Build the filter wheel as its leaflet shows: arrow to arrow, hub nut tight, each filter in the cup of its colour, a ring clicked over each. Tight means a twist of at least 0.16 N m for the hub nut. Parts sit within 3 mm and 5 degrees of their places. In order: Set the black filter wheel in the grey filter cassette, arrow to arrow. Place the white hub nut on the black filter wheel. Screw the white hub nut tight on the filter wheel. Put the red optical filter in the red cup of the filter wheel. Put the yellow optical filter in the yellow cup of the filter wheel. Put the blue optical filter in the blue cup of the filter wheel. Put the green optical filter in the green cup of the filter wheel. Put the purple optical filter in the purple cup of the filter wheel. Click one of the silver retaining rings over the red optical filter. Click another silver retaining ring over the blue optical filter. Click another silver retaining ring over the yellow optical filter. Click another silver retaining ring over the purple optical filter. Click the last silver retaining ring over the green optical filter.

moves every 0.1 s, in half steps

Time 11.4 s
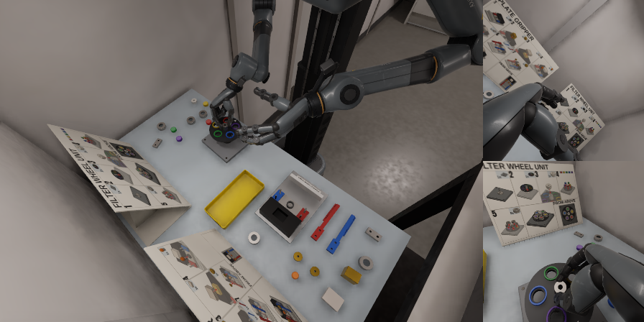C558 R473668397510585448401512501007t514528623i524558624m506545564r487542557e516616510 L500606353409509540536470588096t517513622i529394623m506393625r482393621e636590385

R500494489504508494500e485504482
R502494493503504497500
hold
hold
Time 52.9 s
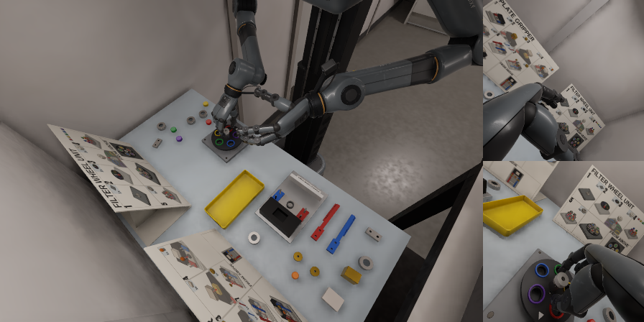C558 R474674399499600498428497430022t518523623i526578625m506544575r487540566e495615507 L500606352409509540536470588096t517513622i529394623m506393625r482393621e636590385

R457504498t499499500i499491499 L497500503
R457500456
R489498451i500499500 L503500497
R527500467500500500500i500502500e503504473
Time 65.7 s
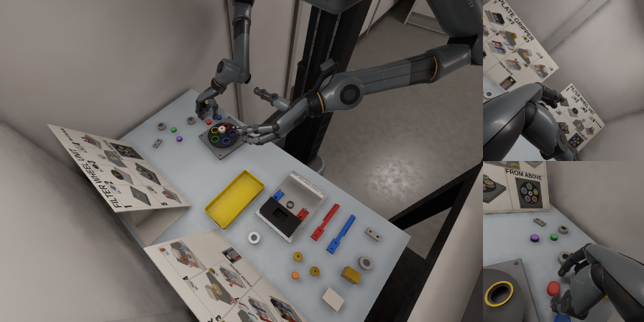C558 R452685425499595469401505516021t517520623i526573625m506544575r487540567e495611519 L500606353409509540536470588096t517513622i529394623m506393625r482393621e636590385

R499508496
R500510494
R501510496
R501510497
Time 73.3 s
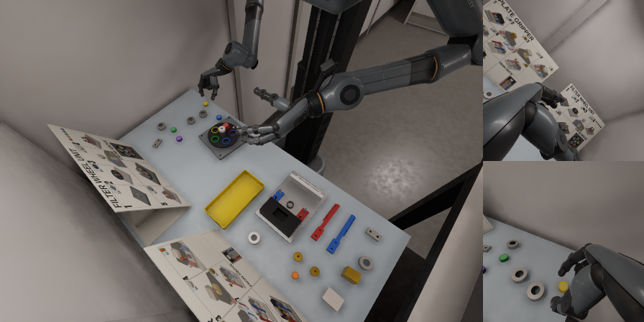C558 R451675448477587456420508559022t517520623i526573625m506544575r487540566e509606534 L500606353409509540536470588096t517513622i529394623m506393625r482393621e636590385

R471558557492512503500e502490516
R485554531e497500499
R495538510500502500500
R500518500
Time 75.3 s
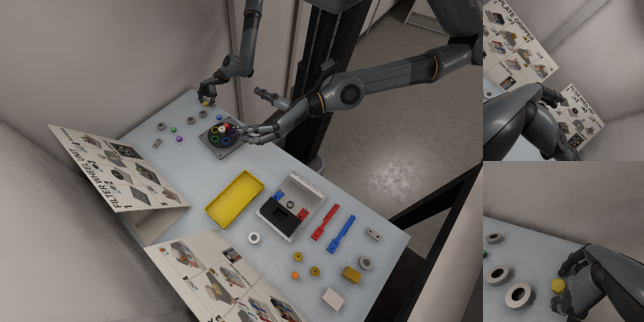C558 R447689451474586455422509562022t517520623i526573624m506544575r487540566e509608531 L500606353409509540536470588096t517513622i529394623m506393625r482393621e636590385

Ri500500501
hold
hold
hold
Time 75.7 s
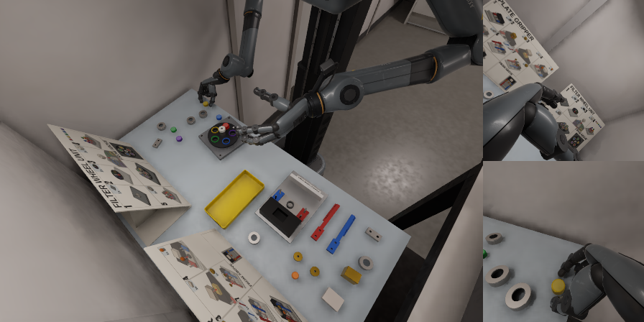C558 R447689451474586456422509562021t517520623i526572625m506544575r487540566e509608531 L500606352409509540536470588096t517513622i529394623m506393625r482393621e636590385

hold
Rt500505500i500494500
hold
Ri500493499
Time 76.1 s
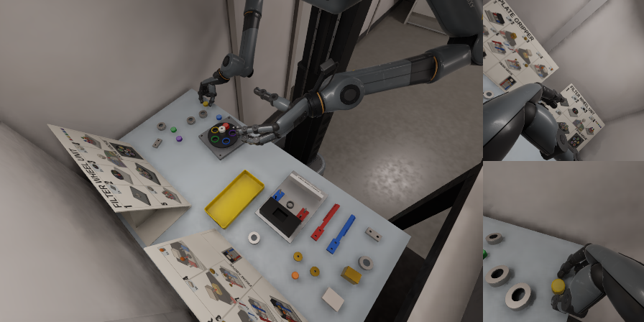C558 R447689451474586456422509562016t517524623i525568625m506544575r487540566e509608531 L500606353409509540536470588096t517513622i529394623m506393625r482393621e636590385

Rt500504500i500493499
Rt500503500i500494500
Rt500503500
Rt500501500i500499500
Rt500506499i500495498m500500499r500501499
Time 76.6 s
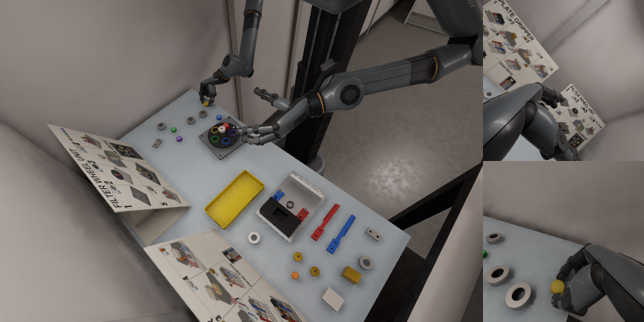C558 R447689451475586455422509562012t517525624i525563625m506544575r487540566e509608531 L500606352409509540536470588096t517513622i529394623m506393625r482393621e636590385

Rt500510497i499491496m500500497r500500497
hold
Rt500511497m500500497r500500497
Rt501509498i499493498m500500497r500500497
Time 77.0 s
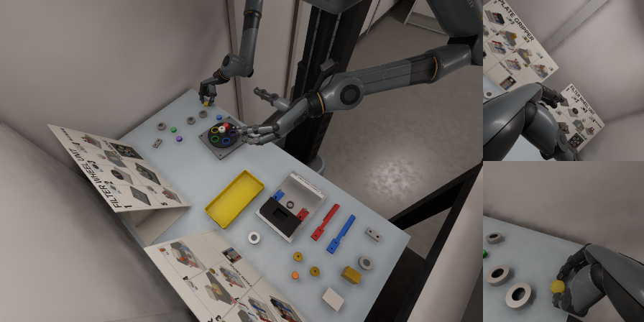C558 R447689451475586455422509562010t516527623i525562624m506544572r487540563e509608531 L500606352409509540536470588096t517513622i529394623m506393625r482393621e636590385

R500498500t501508498i499494498m500500497r500500497
R500482500t502509498i500493498m500500497r500500497
R501460497t502505499i500496499m500500497r500500497
R506440481500494500500t502503500i500497499m500500497r500501498
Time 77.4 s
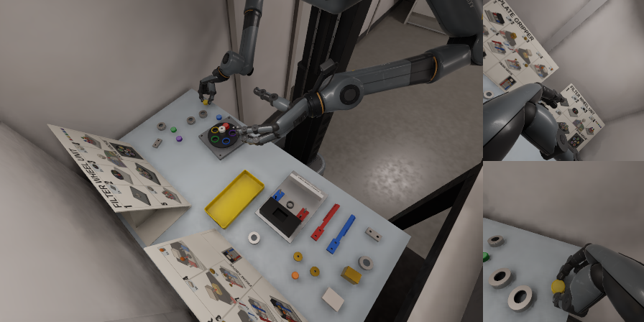C558 R447685451475586455422509562010t516527623i525563624m506544568r487540560e510607533 L500606353409509540536470588096t517513622i529394623m506393625r482393621e636590385

R511430458502488499500e492496507
R516440433502478499500r500502500e480504492
R520456414502470499500t501505499i500495499e473512478
R523472405502466499500i500496499e471516468
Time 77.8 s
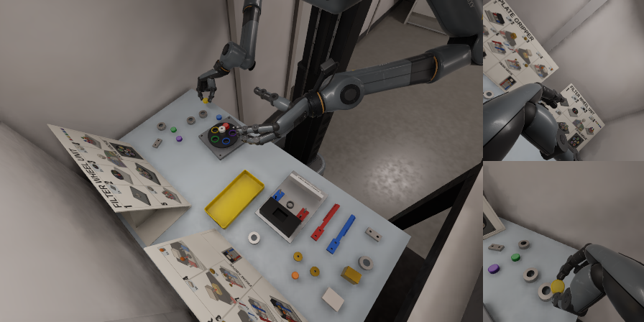C558 R451672438482587453414509549011t517526623i525563624m506544566r487542559e506607531 L500606353409509540536470588096t517513622i529394623m506393625r482393621e636590385

R525478402500466500500e469516462
R525484402498466501500e468516458
R525492404497466499500i500495499e469516454
R525510410497470499500t501506499i500493498e474516450
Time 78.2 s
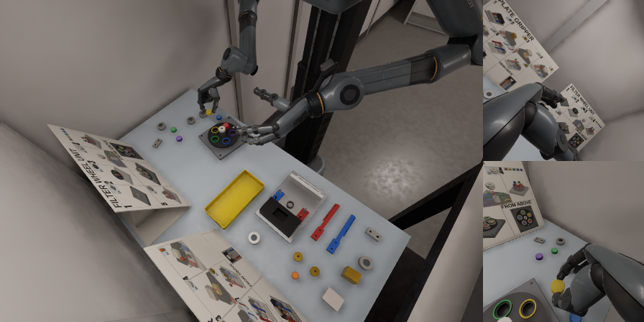C558 R457669417494586450404509526010t517527623i525563624m506544566r487542559e500611522 L500606353409509540536470588096t517513622i529394623m506393625r482393621e636590385

R521528422496476499500t501507499m500501499r500500499e482514449
R512538451t501509498i499491497m500501498r500500498e491510463
R505538483498496501500t501510498i499491497
R502526499t501511498i499489497
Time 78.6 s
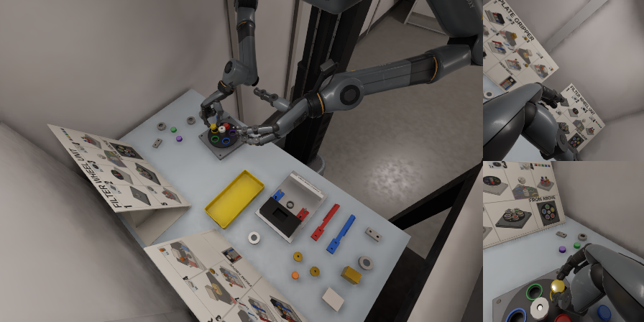C558 R461676406500586449402509515010t517527623i525562624m506545564r487542557e497614513 L500606352409509540536470588096t517513622i529394623m506393625r482393621e636590385

Rt502509498i499491498m500500499r500501499
Rt502505499i500495499
Rt502504499i500496499m500500501r500500501
R500500500r500499502
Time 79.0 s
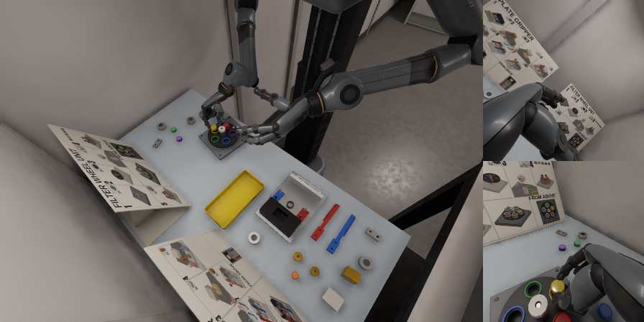C558 R461677406500586448402509515010t517527623i525563625m506545564r486543556e498614513 L500606353409509540536470588096t517513622i529394623m506393625r482393621e636590385

R502504499m500499502
R504508501
R503510501
R501510502
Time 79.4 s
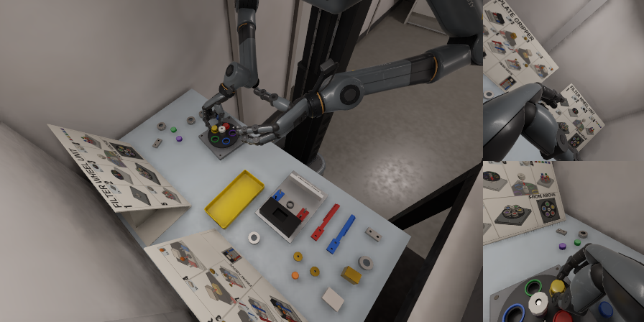C558 R461679406500586448402509515010t517527623i525563625m506544566r487542558e498614513 L500606352409509540536470588096t517513622i529394623m506393625r482393621e636590385

R500510500
R500510500
R500510500
R500510500
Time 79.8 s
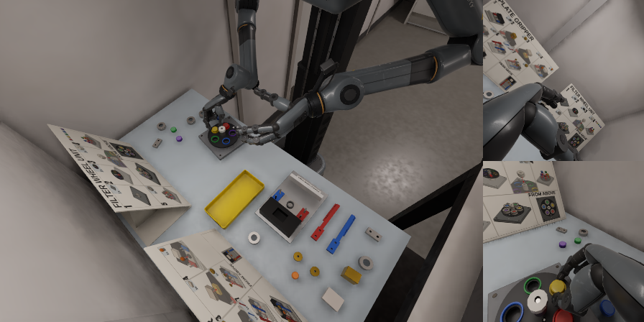C558 R461681406500585448402509515010t517527623i525563625m506544566r487542558e498614512 L500606353409509540536470588096t517513622i529394623m506393625r482393621e636590385

R500500500t501506499i500494498
hold
Rt500507499i499493498m500501499
Rt501507499r500500499
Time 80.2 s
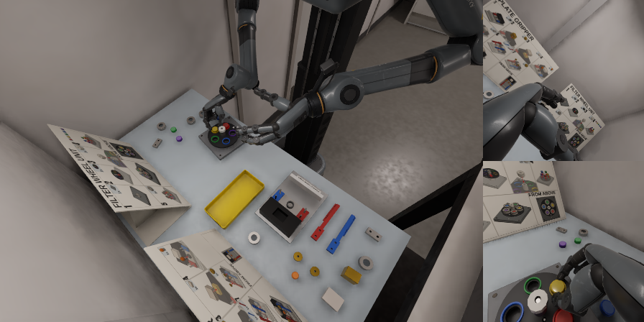C558 R461680406500585448402509515010t517526623i525562625m506544566r487542558e498614512 L500606352409509540536470588096t517513622i529394623m506393625r482393621e636590385

hold
hold
Rt501505499i499495499
R500504500t501504499i500496499
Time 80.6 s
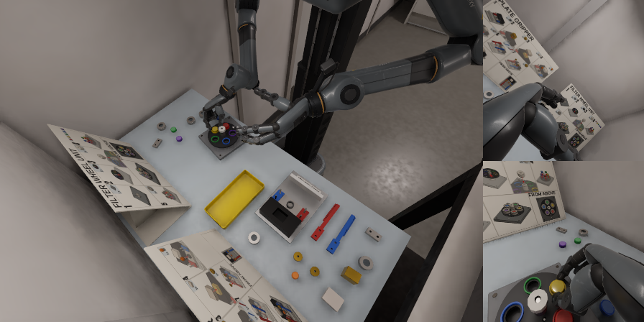C558 R461680406500586448402509515011t517527624i525563625m506545565r487542557e498614512 L500606353409509540536470588096t517513622i529394623m506393625r482393621e636590385

R500504500500498500500t500501500i500499500
R500502500500496500500t500499500i500501500
Rt500499500i500501500
Rt500498500i500502500
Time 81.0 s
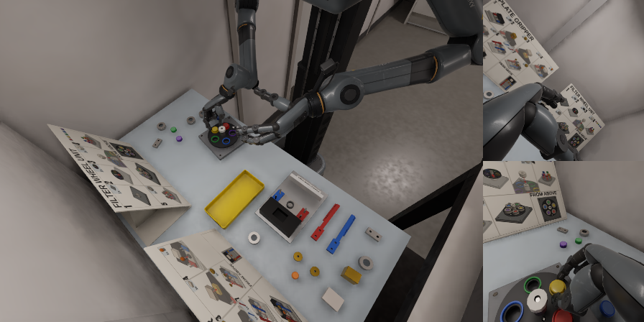C558 R461681406500585448401509513013t517525624i525564625m506545565r487542557e498614513 L500606353409509540536470588096t517513622i529394623m506393625r482393621e636590385

Rt500497500i500502500
R500500500t500494500i501507500m500500502r500500502
R500484500t499494500i501508500m500499505r500499505
R500462500i501508500m500499507r500499505
R501440508507498502500t499500500i500502500m500499507r500499505
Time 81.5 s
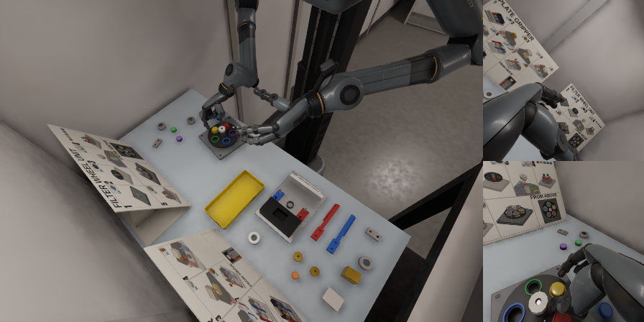C558 R461677406500585448401509513022t517519624i526572625m506544569r487541561e498614514 L500606352409509540536470588096t517513622i529394623m506393625r482393621e636590385

R500434519514494504500t500501500i500501500m500500505r500499505e487490522
R502454535521490505500t500501500m500500503
R504484547528488507500
R504510552532486506500m500500501
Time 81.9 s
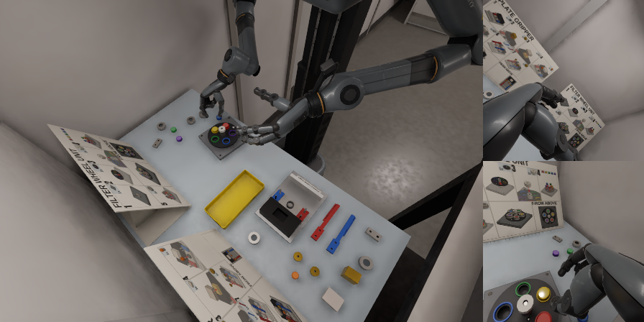C558 R462668414500592461400503508022t517520624i526573625m506544574r487540566e496611519 L500606352409509540536470588096t517513622i529394623m506393625r482393621e636590385

R503522550532486506500
R504532547532486506500
R505538543531486504500
R503540537530486502500
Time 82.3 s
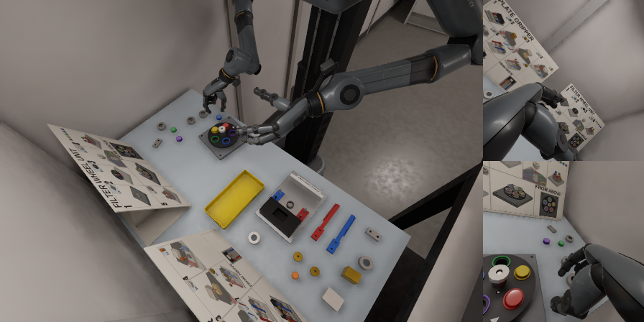C558 R462674425499599484400498498022t517520624i526573625m506544575r487540566e494610521 L500606353409509540536470588096t517513622i529394623m506393625r482393621e636590385

R502544529529488503500e484500491
R500544519520492501500
R500538511511496500500
R501520504
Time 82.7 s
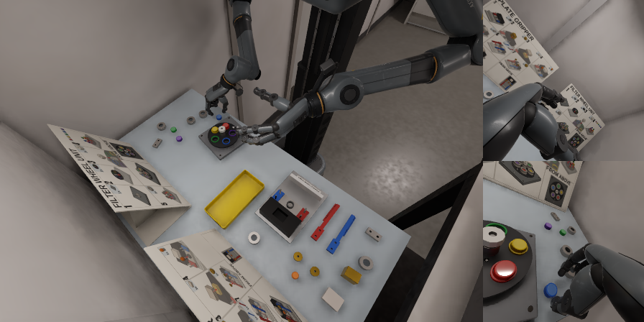C558 R462683430498600499400498491022t517520624i526573625m506544575r487540566e492610519 L500606352409509540536470588096t517513622i529394623m506393625r482393621e636590385

R501506502
hold
hold
hold
